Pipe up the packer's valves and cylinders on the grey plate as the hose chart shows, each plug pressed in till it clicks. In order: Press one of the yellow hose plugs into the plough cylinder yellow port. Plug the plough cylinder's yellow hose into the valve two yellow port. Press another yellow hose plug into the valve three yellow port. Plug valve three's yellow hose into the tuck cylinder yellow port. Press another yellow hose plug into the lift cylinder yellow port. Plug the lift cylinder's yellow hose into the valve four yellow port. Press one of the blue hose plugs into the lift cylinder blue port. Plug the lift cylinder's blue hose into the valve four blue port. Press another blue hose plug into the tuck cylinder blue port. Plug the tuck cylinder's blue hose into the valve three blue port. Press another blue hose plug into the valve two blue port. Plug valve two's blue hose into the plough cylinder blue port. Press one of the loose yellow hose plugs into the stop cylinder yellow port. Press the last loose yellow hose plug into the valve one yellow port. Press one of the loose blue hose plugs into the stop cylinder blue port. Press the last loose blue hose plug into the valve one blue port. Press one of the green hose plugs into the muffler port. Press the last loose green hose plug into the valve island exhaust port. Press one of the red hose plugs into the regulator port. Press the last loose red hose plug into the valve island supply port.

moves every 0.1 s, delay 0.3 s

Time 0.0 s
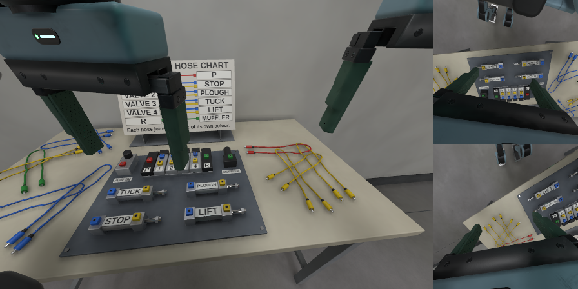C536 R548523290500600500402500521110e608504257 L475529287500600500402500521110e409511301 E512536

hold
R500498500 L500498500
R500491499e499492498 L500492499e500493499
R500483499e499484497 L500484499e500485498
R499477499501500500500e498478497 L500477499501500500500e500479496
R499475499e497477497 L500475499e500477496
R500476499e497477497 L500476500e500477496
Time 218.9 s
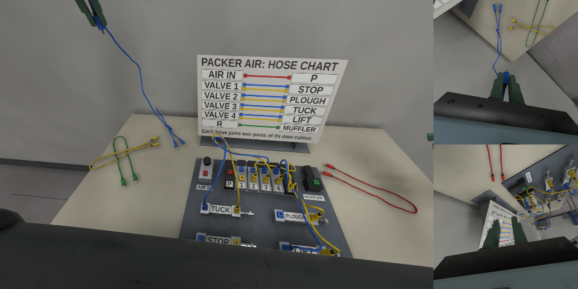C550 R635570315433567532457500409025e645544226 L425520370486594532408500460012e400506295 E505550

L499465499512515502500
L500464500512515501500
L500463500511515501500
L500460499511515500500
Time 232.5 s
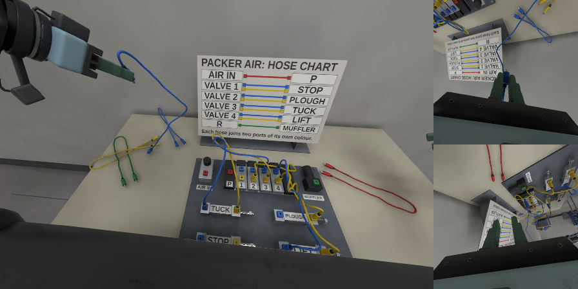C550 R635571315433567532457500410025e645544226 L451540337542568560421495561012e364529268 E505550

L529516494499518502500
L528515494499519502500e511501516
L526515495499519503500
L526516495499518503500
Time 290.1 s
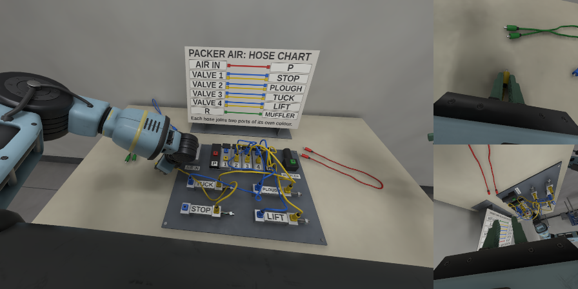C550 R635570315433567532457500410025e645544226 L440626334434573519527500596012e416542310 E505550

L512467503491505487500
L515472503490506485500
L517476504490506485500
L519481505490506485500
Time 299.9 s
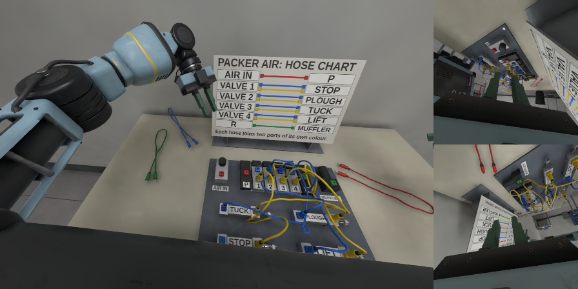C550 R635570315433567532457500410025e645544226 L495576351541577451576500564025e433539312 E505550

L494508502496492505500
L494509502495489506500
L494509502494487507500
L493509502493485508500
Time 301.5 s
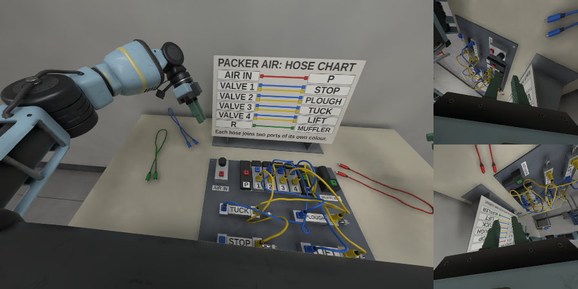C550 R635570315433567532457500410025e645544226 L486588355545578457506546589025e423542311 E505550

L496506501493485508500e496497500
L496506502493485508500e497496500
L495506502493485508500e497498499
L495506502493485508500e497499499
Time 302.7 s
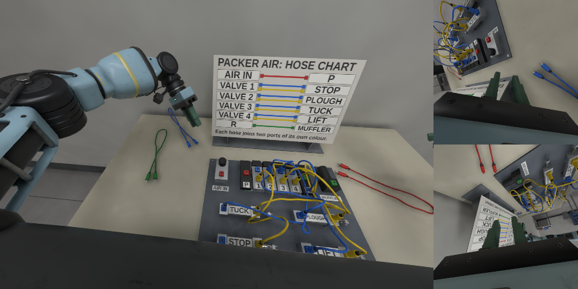C550 R635570315433567532457500410025e645544226 L481595357544581462437558551025e419541311 E505550

L495506502493485508500
L495506502493485508500
L495507501493485508500
L495507501493485508500
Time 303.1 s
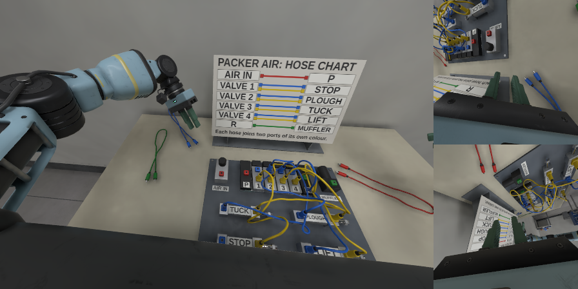C550 R635570315433567532457500410025e645544226 L478598357543582463421554528025e419541311 E505550

L495506502493485508500
L495506502493485508500
L494507502493485509500
L494508502493485508528
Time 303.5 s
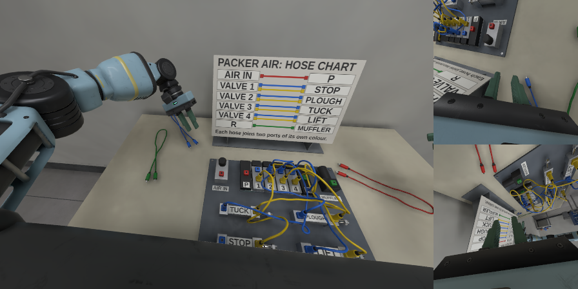C550 R635570315433567532457500410025e645544226 L476601358541584464411545503025e419541311 E505550

L494508501493485508500
L494508502493485508500
L494508502493485508500
L493508501493485508500
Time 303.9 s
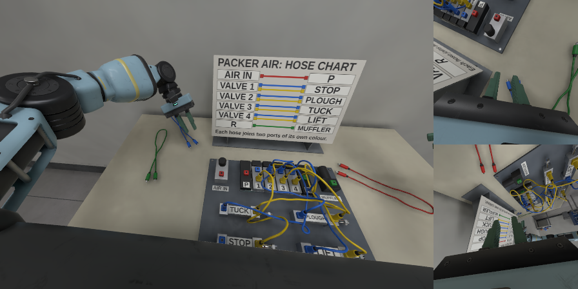C550 R635570315433567532457500410025e645544226 L474604359539585464408533477028e419542311 E505550

L493509501493485508500
L493510502493485508500
L493510502494486508500
L494510502495488507500
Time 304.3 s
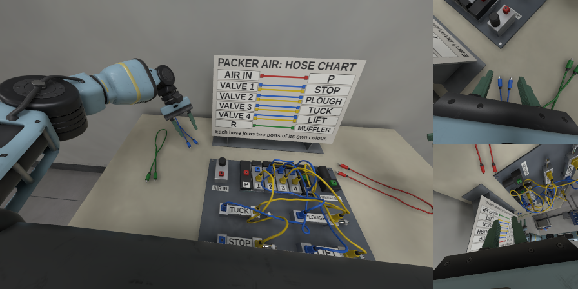C550 R635570315433567532457500410025e645544226 L471608359537585463413518454053e420543311 E505550

L496512501496492504500
L498514501498496502500
L500509500499498501500
L500503500
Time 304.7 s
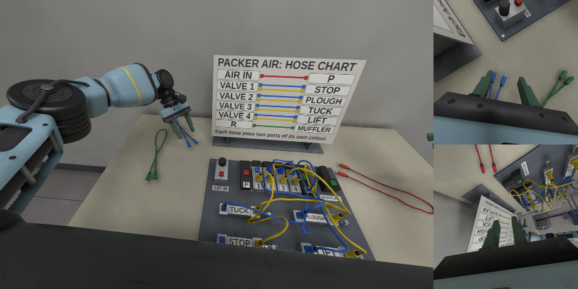C550 R635570315433567532457500410025e645544226 L468613360535586462425502434053e422546311 E505550

hold
hold
L500504500
L500508500
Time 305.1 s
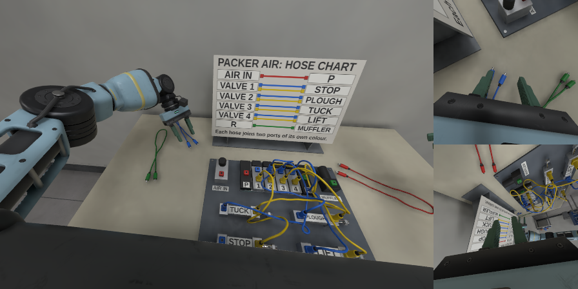C550 R635570315433567532457500410025e645544226 L467616360535586462427500432053e423548311 E505550

L500507500
hold
hold
hold
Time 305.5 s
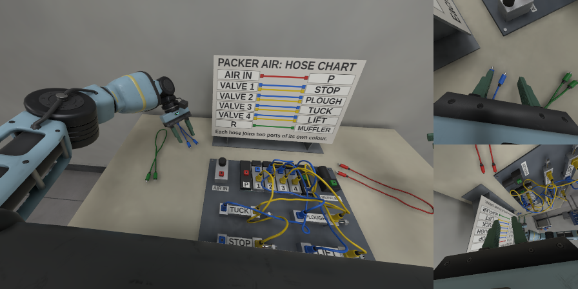C550 R635570315433567532457500410025e645544226 L467618360535586462427500432053e423549311 E505550

L500500500500500500472
hold
hold
hold
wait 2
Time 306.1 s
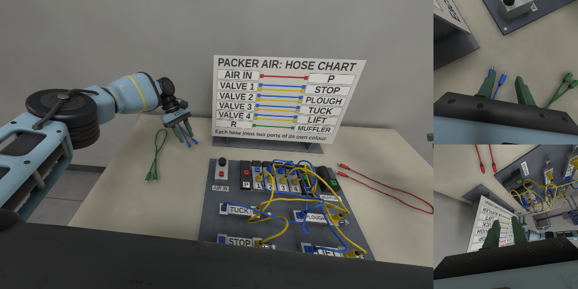C550 R635570315433567532457500410025e645544226 L467618360535586462427500432034e423550311 E505550

L501502500
L501507501
L501514502
L500522501
L500523501
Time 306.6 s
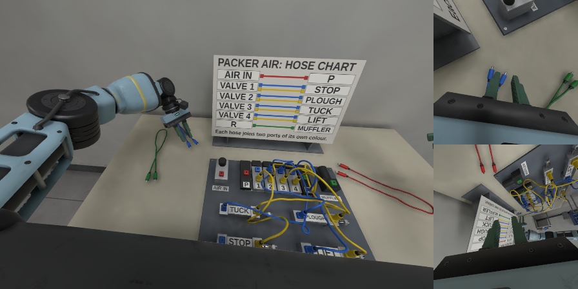C550 R635570315433567532457500410025e645544226 L468619360535586462427500432025e424550311 E505550

L500517501
L500509501
L500505500
hold
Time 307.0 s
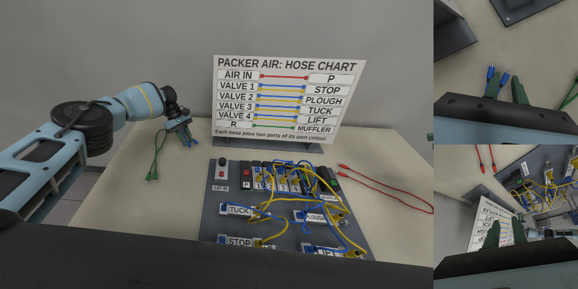C550 R635570315433567532457500410025e645544226 L468628361535585462427500432025e428556311 E505550

L500501500
hold
L500501500500500500475
hold
hold
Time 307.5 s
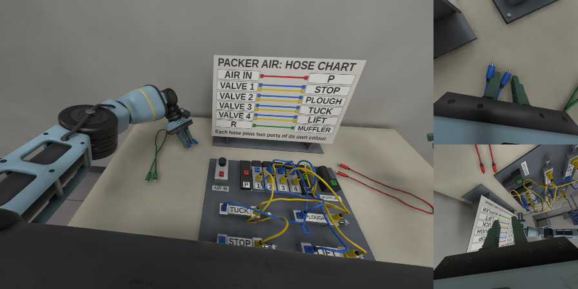C550 R635570315433567532457500410025e645544226 L468630361535586462427500432025e430558311 E505550

hold
hold
hold
L500491499
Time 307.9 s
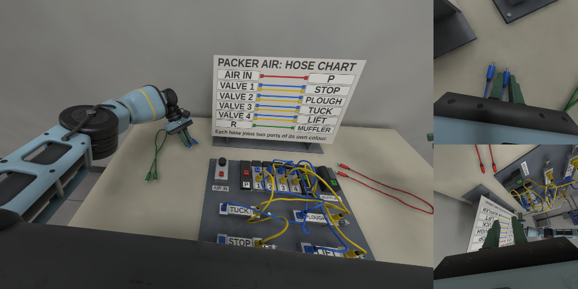C550 R635570315433567532457500410025e645544226 L468630361535586462427500432012e430559311 E505550

L499481497501501500500
L497473491502502499500e470471500
L496472484503504497500e463468497
L496470478505507495500
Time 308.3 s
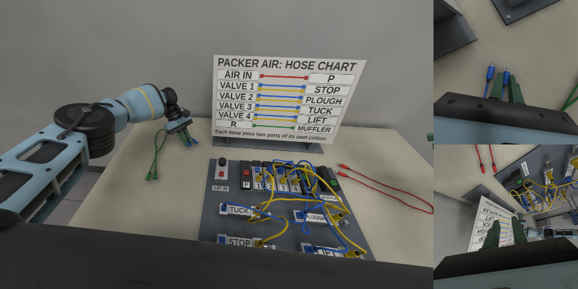C550 R635570315433567532457500410025e645544226 L468627361535586462427500432012e429557311 E505550

L495470472507510493500
L495469470509512491500
L495472471509514491500
L495473473509514491500
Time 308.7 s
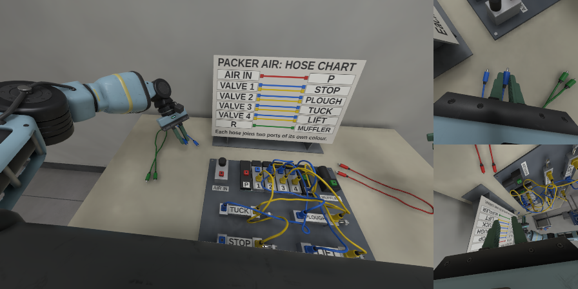C550 R635570315433567532457500409025e645544226 L466615353536586465421508439012e413545309 E505550

L495475475509514491500e470486481
L495477476510513491500
L495478477510513491500
L496479479509514491500
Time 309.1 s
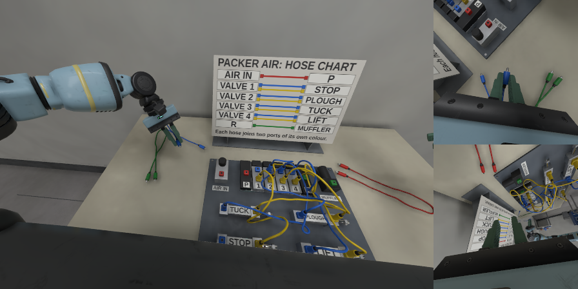C550 R635570315433567532457500410025e645544226 L464603340541586470413527458012e395536301 E505550

L496479480509514491500
L497480480509513491500
L497482479509513491500
L497483478510514491500
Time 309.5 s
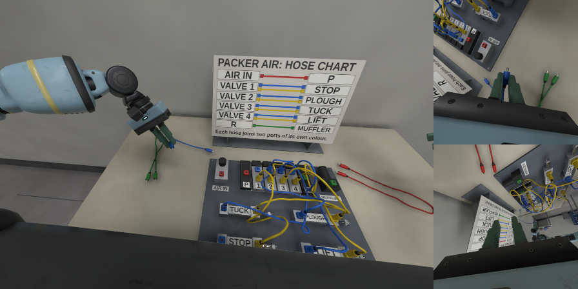C550 R635570315433567532457500410025e645544226 L462592330548584475412546485012e381533290 E505550

L498484478510514491500
L498485478509513491500
L498487478509513491500e485502482
L498488477510513491500e486501481
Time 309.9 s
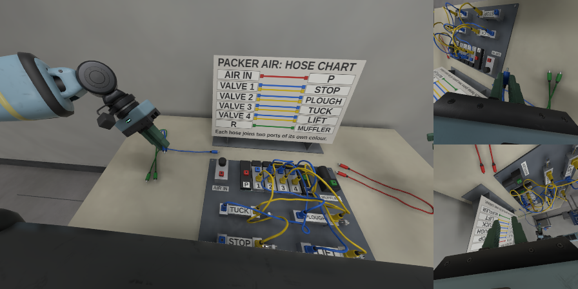C550 R635570315433567532457500410025e645544226 L461585321553581477418556507012e375534284 E505550

L499488475510513491500
L500488475510514491500
L500492475509514491500
L499492476509513491500
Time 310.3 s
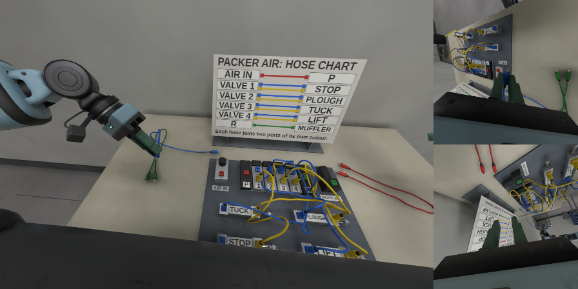C550 R635570315433567532457500409025e645544226 L460579311560577478430564532012e368535276 E505550

L499493475509513491500
L500493475510514491500
L500492475510514491500
L500492474509513491500
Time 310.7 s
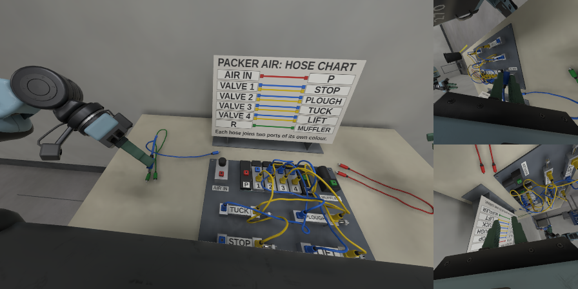C550 R635570315433567532457500410025e645544226 L460575300565572476447566554012e363537268 E505550

L500493474509513491500
L500493473510513491500
L501494473510513491500
L505498474510514491500
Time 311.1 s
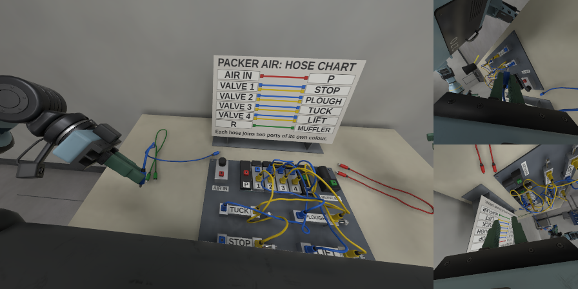C550 R635570315433567532457500410025e645544226 L460572289569567473469562573012e359540260 E505550

L509503476510514491500
L514509482509513491500
L518516490509513491500
L521520498510513491500e509501525
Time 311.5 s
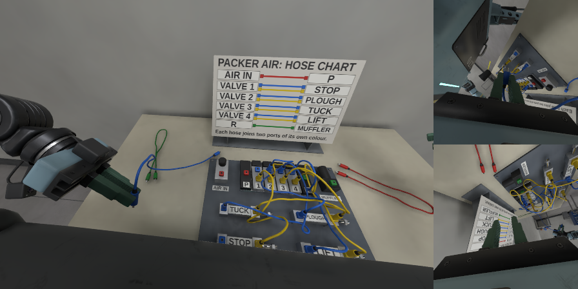C550 R635570315433567532457500410025e645544226 L461570277572562468494551586012e357541254 E505550

L521521505510513491500
L521522508510513492500
L521524508510513492500
L523525508510513491500
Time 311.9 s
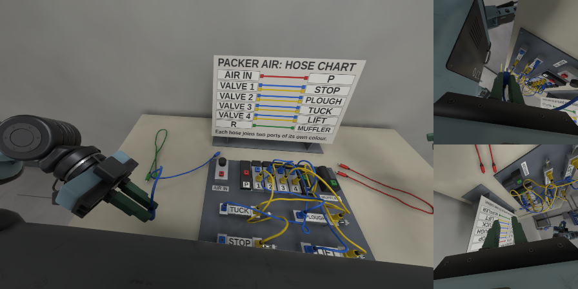C550 R635570315433567532457500410025e645544226 L471579274573556461521535591012e361543264 E505550

L524527509510513491500
L527529506510512491500e524516531
L530531499511512491500e528518530
L531530491509510493500e528520526
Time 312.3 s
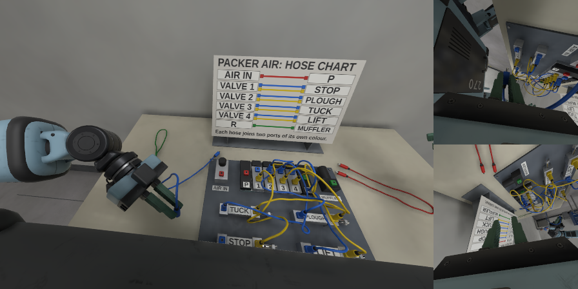C550 R635570315433567532457500410025e645544226 L480588277572553455541520589012e367547275 E505550

L529525484504505496500e526516522
L526520482501501499500e523512518
L522517484e520509515
L514511489
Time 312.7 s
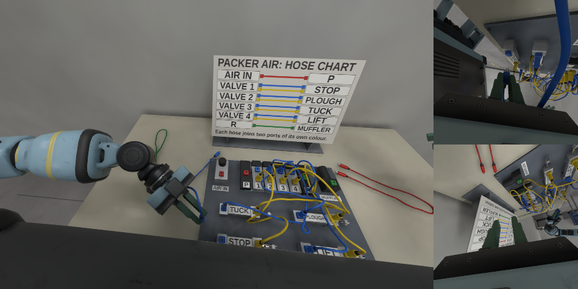C550 R635570315433567532457500410025e645544226 L493601276570551450557503582012e379556288 E505550

L506505495
hold
hold
L504503497
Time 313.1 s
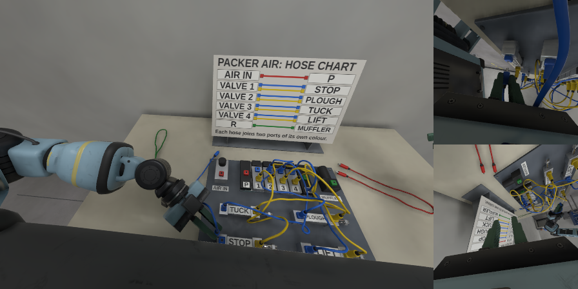C550 R635570315433567532457500410025e645544226 L501608270570551450557502582012e388560295 E505550

L508506494
L508506494
L506504496
L503502498
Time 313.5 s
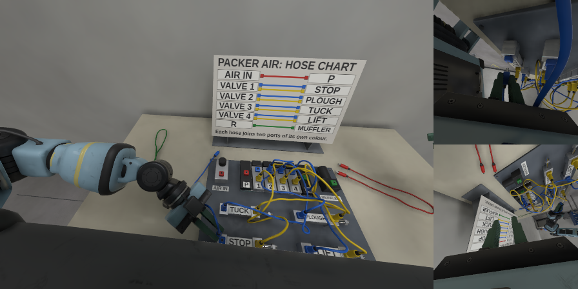C550 R635570315433567532457500410025e645544226 L502608269570551450557502582012e389560295 E505550

hold
hold
L499501500501500499500
L498502500502500498500
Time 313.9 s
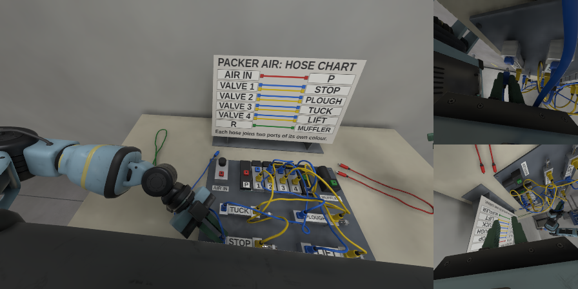C550 R635570315433567532457500410025e645544226 L504610267570551450557502582012e392561297 E505550

L498503500
L499503500
L500505500
L501507500
L500508500
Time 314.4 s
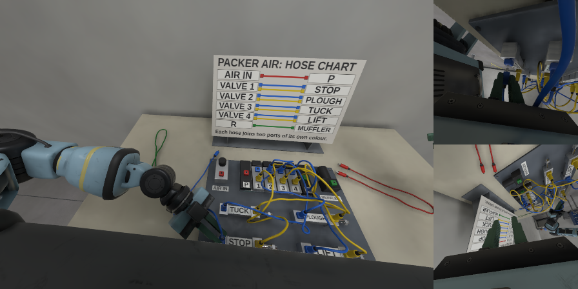C550 R635570315433567532457500410025e645544226 L504611267571551451557500582012e390562296 E505550

L499510500
L499513500
L499514500
L499512500
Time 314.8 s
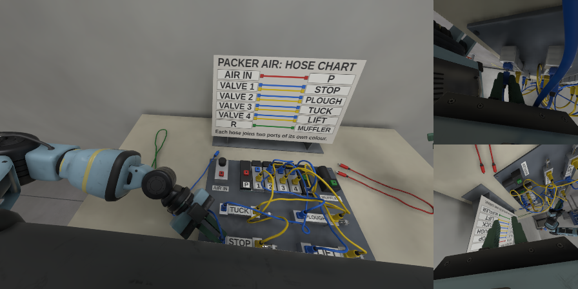C550 R635570315433567532457500410025e645544226 L504613267571550451557500582012e391564296 E505550

L499511500
L499508500
L499504500
L500502500e504492505
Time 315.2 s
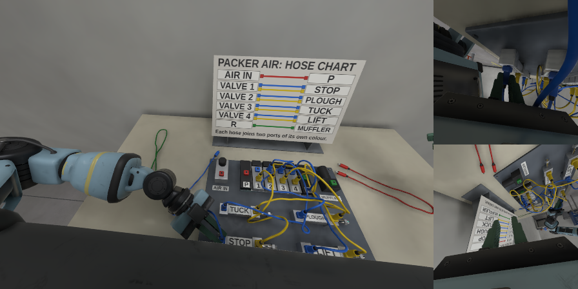C550 R635570315433567532457500410025e645544226 L504614268572548451557499582012e390566295 E505550

L500500500
L500500500501501501500
hold
hold
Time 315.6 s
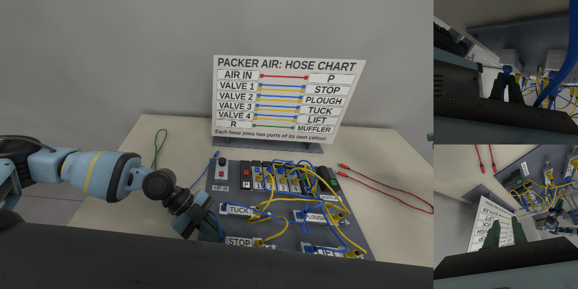C550 R635570315433567532457500409025e645544226 L504614267572550451557500582012e391565296 E505550

L500507500
L500513500
L500514500
L500513500
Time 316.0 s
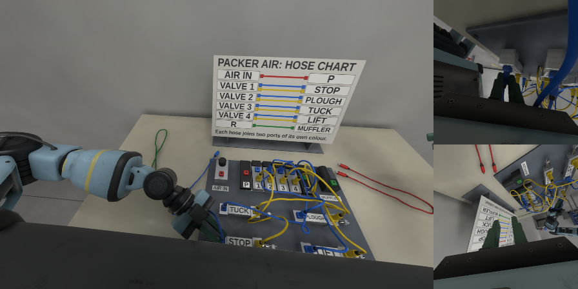C550 R635570315433567532457500410025e645544226 L504614267571551451557499582012e391564296 E505550

L500508500
L500502500501499503516
L500501500
L501500500501500501500
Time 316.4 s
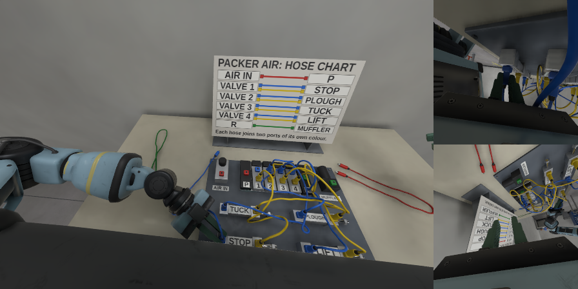C550 R635570315433567532457500410025e645544226 L504615268572548450557499582012e391566295 E505550

hold
L499499501
L493495505
L486490510
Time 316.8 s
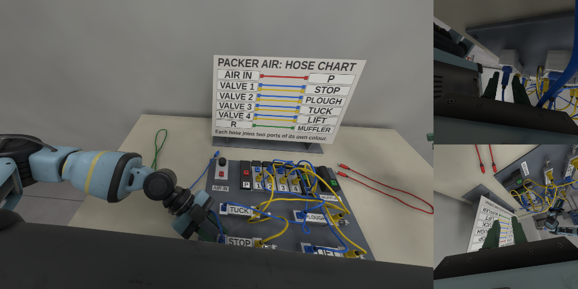C550 R635570315433567532457500409025e645544226 L504615267571550451557500582028e391565296 E505550

L477484515e478488487
L471481520e474485483
L471480525503502500500
L474482527507504501500
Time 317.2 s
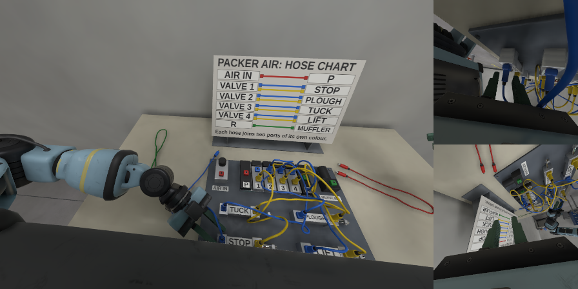C550 R635570315433567532457500410025e645544226 L501612270571551451557499582028e388563294 E505550

L482489526512506501500
L490495525515508501497
L496499524517509502500
L499501522517509502500e508488510
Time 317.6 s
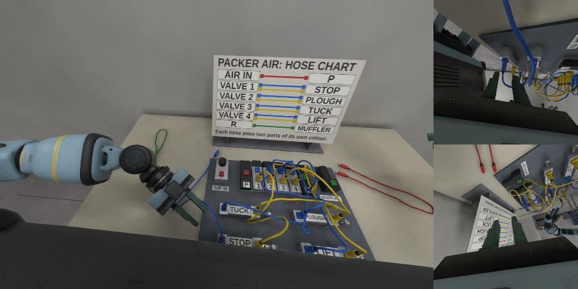C550 R635570315433567532457500410025e645544226 L489604280569554452559495581028e378557287 E505550

L502503521517508502500
L503504520517508502500
L503504518517508502500
L503503518517508501500
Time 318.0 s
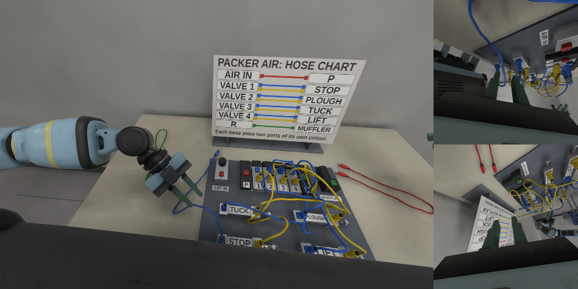C550 R635570315433567532457500410025e645544226 L486603290562566459569478569025e379552289 E505550

L504504518518509501500
L503504517518508502500e508491507
L503503517517508502500e508490507
L503503517517508502500
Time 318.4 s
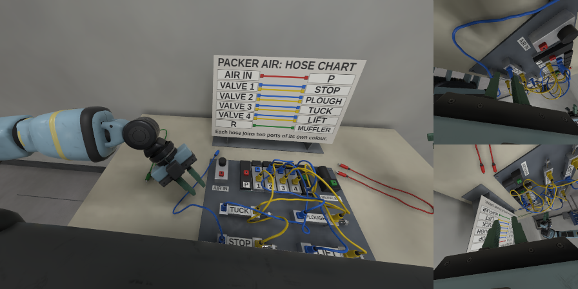C550 R635570315433567532457500410025e645544226 L487604299556577470577464552025e383549293 E505550

L503503517517508502500
L504502517517509501500
L504503517517508501500
L504503516517508501500
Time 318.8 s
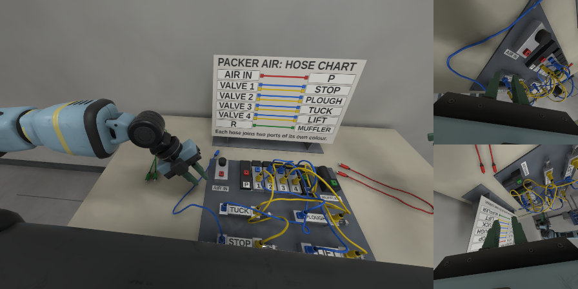C550 R635570315433567532457500410025e645544226 L488606306551585485584455531025e387546296 E505550

L504502516517508502500
L504502517518508502500
L504502517518508502500e505496503
L504502517517509501500e506496503
